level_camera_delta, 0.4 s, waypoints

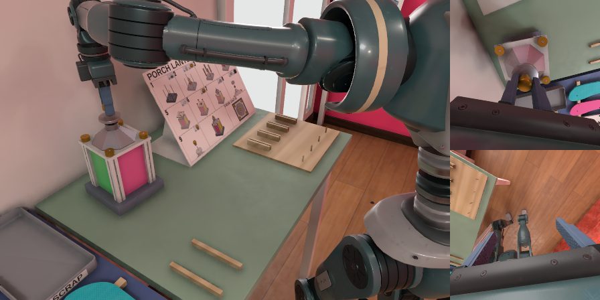R 580 243 911, 0 100 0, 99 0 15, 110. L -276 368 734, 1 100 0, 45 0 -89, 25. Base. Camera 614, 0 55 83, 100 0 0

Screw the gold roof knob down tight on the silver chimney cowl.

R500500500 L500499500500584501494 B500500500
